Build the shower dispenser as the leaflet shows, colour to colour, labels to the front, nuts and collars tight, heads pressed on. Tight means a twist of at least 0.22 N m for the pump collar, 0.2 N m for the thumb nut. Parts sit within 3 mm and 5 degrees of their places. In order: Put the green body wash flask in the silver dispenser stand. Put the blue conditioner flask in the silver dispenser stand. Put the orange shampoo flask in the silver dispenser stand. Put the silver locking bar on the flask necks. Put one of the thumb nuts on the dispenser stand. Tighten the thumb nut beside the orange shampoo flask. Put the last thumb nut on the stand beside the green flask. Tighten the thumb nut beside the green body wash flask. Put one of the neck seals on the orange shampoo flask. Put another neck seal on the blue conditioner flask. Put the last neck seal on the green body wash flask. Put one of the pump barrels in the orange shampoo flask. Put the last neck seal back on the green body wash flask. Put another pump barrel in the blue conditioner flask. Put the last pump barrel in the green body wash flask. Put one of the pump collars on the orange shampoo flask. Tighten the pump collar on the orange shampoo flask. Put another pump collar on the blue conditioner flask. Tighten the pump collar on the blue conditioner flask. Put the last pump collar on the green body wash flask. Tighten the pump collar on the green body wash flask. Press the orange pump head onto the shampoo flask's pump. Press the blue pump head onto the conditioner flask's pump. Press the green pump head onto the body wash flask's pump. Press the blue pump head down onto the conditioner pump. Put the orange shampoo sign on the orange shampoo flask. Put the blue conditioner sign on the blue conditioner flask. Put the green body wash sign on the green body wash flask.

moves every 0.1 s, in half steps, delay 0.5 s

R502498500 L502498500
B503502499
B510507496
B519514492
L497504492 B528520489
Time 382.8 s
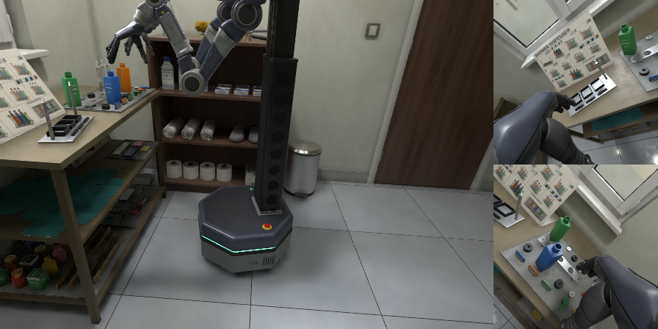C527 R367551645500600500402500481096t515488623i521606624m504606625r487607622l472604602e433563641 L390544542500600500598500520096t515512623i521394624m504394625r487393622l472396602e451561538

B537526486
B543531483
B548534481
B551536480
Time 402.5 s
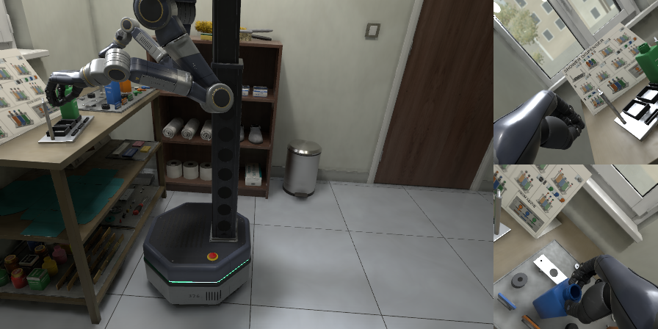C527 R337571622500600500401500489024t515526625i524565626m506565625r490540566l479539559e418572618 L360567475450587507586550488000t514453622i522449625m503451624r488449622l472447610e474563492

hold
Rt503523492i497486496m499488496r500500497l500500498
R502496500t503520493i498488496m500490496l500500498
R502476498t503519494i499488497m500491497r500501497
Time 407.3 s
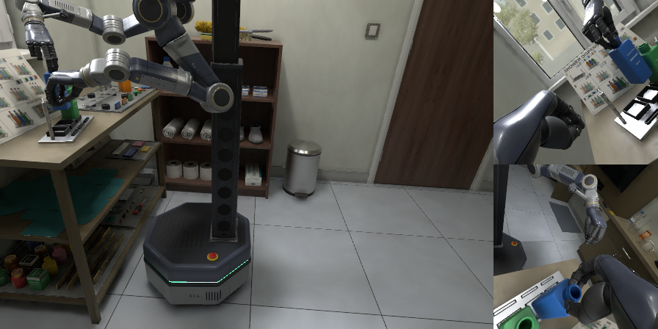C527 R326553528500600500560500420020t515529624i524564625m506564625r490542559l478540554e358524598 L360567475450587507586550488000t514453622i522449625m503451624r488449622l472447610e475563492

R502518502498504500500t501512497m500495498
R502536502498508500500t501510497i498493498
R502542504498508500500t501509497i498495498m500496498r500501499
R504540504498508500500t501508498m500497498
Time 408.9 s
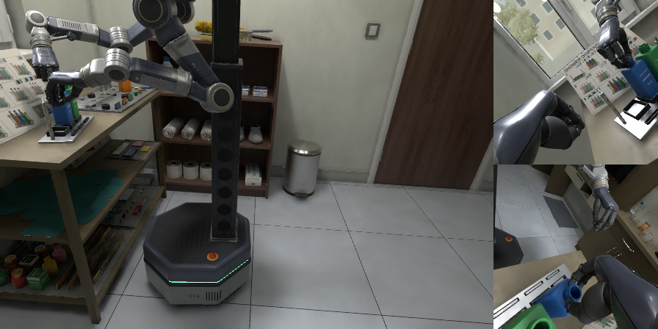C527 R326570528500600498555498416020t515528624i524563625m506563625r490543556l478542551e362534600 L360567475450587507586550488000t514453622i522449625m503451624r488449622l472447610e475563492

Rt500503500i499498500m500499500
Rt500499500i500501500m500501500
R502500502t500498500i500502500m500502500
Rt500497500i500503500m500503500
Rt500496500i500504500m500504500
Rt500489500i500512500m500512500r500498503l500498504
Rt500491500r500499503l500499503
Rr500498506l501498506
Rr500499503l500500503
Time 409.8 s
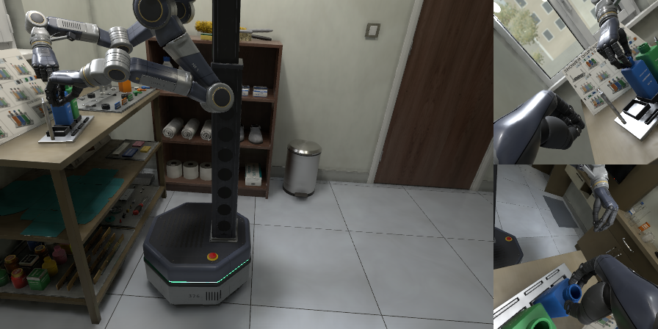C527 R326570528500600498555499416025t515526624i524566626m506566625r490543556l478542551e362534600 L360567475450587507586550488000t514453622i522449625m503451624r488449622l472447610e475563492

Rl500500503
Rr500500502l500500502
R502494500
R502476502r500500502
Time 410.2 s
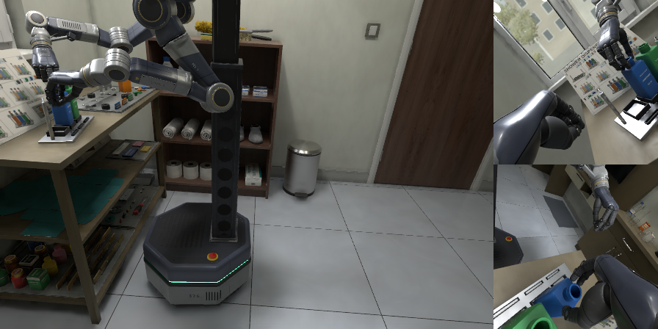C527 R326570528500600498555499416046t515516625i524577626m506577625r490542560l478540555e362534600 L360567475450587507586550488000t514453622i522449625m503451624r488449622l472447610e475563492

R503456508500502500500r500500502l501500501e491480509
R503444530500506500500r500500502e493480527
R504442556500510500500e501490544
R506456580500516500500r500499501e515506565
R508474600500524500500r500499501l500499501e528520579
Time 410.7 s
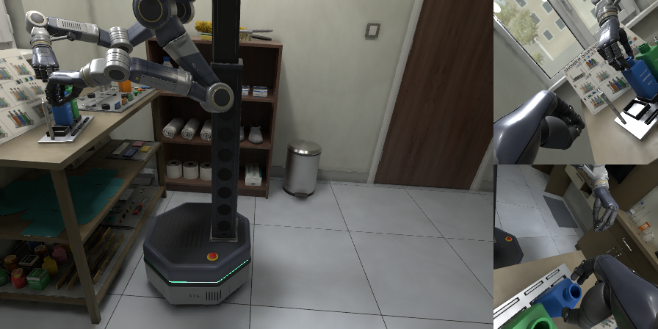C527 R326569528500600498555499416047t515516625i524578626m506578625r490541563l478540558e362533600 L360567475450587507586550488000t514453622i522449625m503451624r488449622l472447610e475563492

R509488608500528498500e541528582
R510498610500528498500e548530575
R508504610500528500500e552528569
R508504610502528500500e553524563
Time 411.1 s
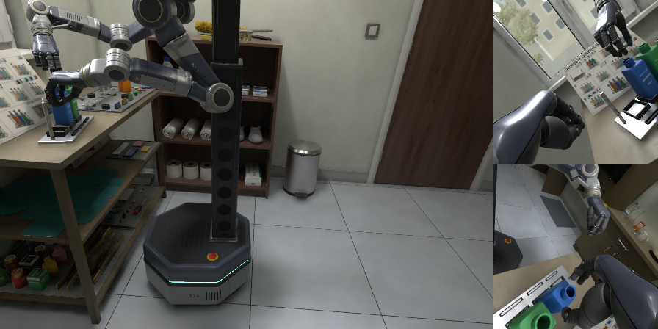C527 R326557536500600498550499413047t515516625i524578626m506578625r490541565l479540559e362532610 L360567475450587507586550488000t514453622i522449625m503451624r488449622l472447610e475563492

R508502610502528500500e554520557
R508500610502528500500e554516553
R510498610502528498500e554502557
R510496610500528498500e557492560
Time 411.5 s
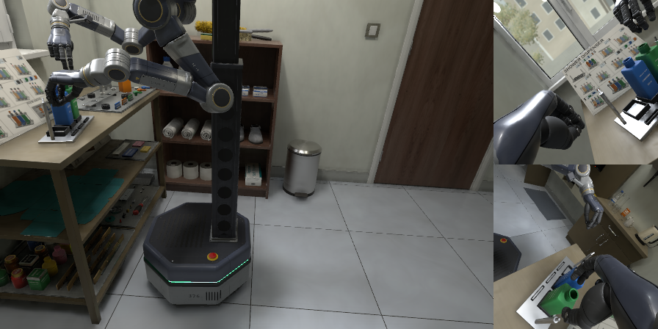C527 R328556560500600498530498405047t515516625i524578626m506578625r490540566l479539560e373538628 L360567475450587507586550488000t514453622i522449625m503451624r488449622l472447610e475563492

R510494610500528500500e556494550
R510496612502528500500e555490546
R508498610502528500500e553480547
R505498608502528500500e548484537
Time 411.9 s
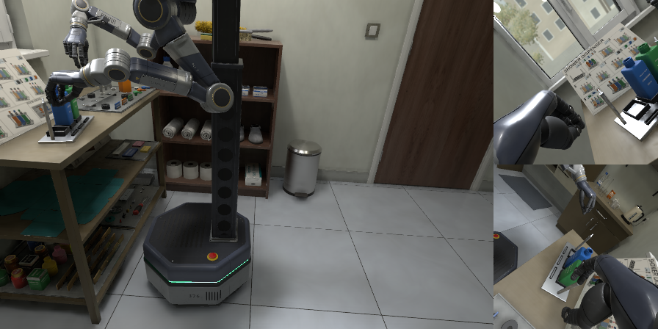C527 R329556585499600499509499400047t515516625i524578626m506578625r490540566l479539560e386542640 L360567475450587507586550488000t514453622i522449625m503451624r488449622l472447610e474563492

R505500606500528500500e541490526
R507500606500528500500
R507500608502528500500
R508500610502528500500
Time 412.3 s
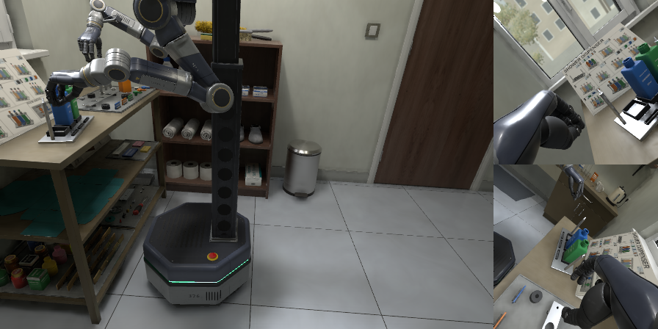C527 R331555610499600499487499401047t515516625i524578626m506578625r490540566l479539560e398539651 L360567476450587507586550488000t514453622i522449625m503451624r488449622l472447610e474563492

R509498606502528500500
R511498603502528500500e522478520
R511498605502528500500e520474520
R511500607502528500500e512472517
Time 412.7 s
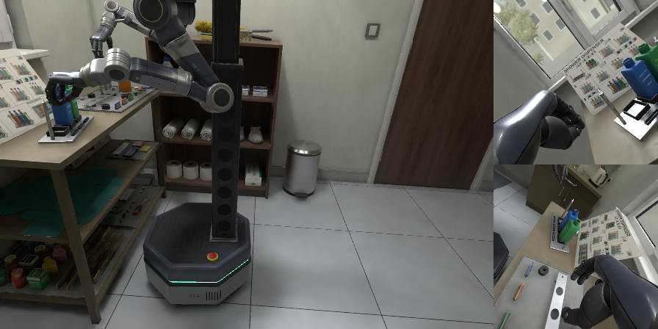C527 R332556634499600499465498406047t515516625i524578626m506578625r490540566l479539560e407537656 L360567476450587507586550488000t514453622i522449625m503451624r488449622l472447610e474563492

R509500606502528500500e505472514
R507500604502528500500e499468512
R506498592502528500500e495468511
R504496576502528500500e495472509
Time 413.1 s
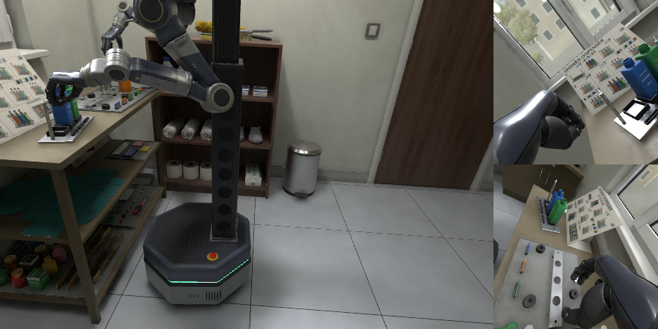C527 R334556658500600499446499416047t515516625i524578626m506578625r490540566l479539560e411533660 L360567476450587507586550488000t514453622i522449625m503451624r488449622l472447610e474563492

R504496556502524502500
R504496538502518500500
R504496518502510500500
hold
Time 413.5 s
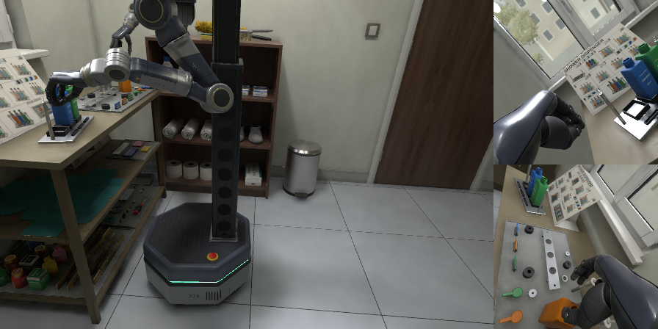C527 R335556682500600499429500429047t515516625i524578626m506578625r490540566l479539560e411526663 L360567476450587507586550488000t514453622i522449625m503451624r488449622l472447610e474563492

hold
hold
R502498498
R500500496
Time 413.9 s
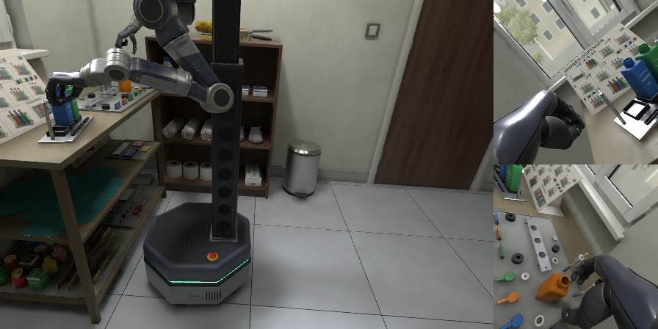C527 R336556693500600500419500442047t515516625i524578626m506578625r490540566l479539560e411523664 L360567476450587507586550488000t514453622i522449625m503451624r488449622l472447610e474563492

R488506485
R477514472
R470522465
R470530465
R479538472
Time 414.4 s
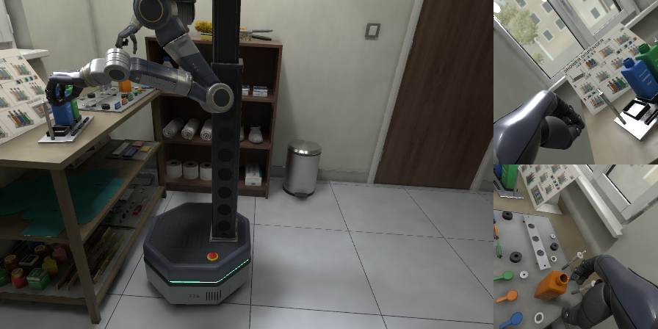C527 R336556694500600500418500442047t515516625i524578626m506578625r490540566l479539560e411523664 L360567476450587507586550488000t514453622i522449625m503451624r488449622l472447610e474563492

R488540485
R497534492
R500526496
R502518498
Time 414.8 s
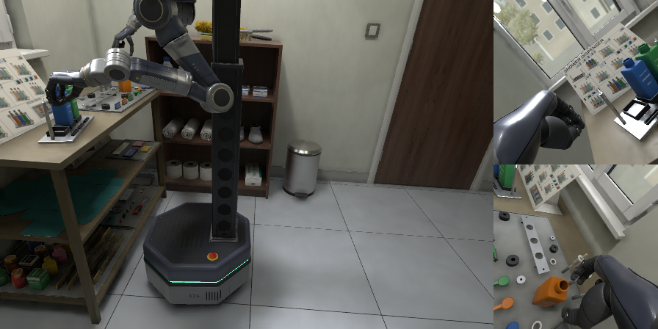C527 R330560688500600500418500442047t515516625i524578626m506578625r490540566l479539560e409527662 L360567476450587507586550488000t514453622i522449625m503451624r488449622l472447610e474563492

R502514500
hold
R502500498
hold
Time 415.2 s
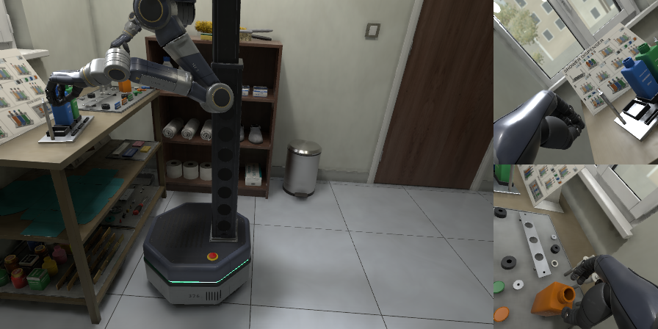C527 R327569685500600500418500442047t515516625i524578626m506578625r490540566l479539560e408531660 L360567476450587507586550488000t514453622i522449625m503451624r488449622l472447610e474563492

hold
hold
hold
hold
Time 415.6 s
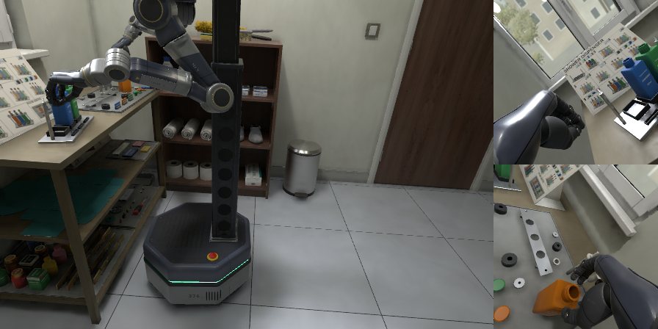C527 R327572685500600500418500442047t515516625i524578626m506578625r490540566l479539560e408532660 L360567476450587507586550488000t514453622i522449625m503451624r488449622l472447610e474563492

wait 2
Rt500509500i500490500m500492500
Rt500512500i500487500m500488500
Rt500512500i500487499m500488500
Rt500504500m500495500
Rm500496500
Rt501511497i499493498m500496498r500500499l500501499
R504498496t503524492i498488497m500490496r500500497l501500497
Rt504530489i497485495m499489495
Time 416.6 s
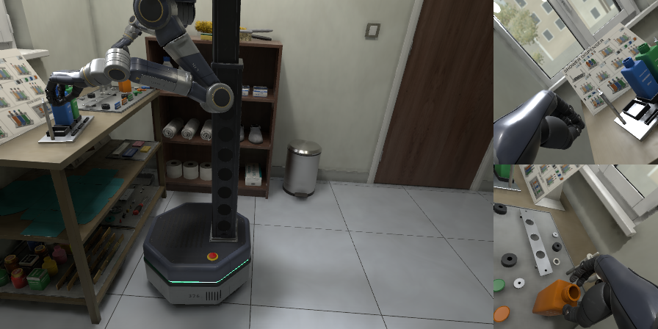C527 R327572685500600500418500442029t515524625i524568626m506569625r490540566l479539560e408532660 L360567476450587507586550488000t514453622i522449625m503451624r488449622l472447610e474563492

Rt503525491m499491496r500500497l501500497
Rt503523492i497484495m499490496r500500497l501500497
Rt503521493i498484495m500491497r500500497
Rt503519494i498486496m500492497r500500497l500500498
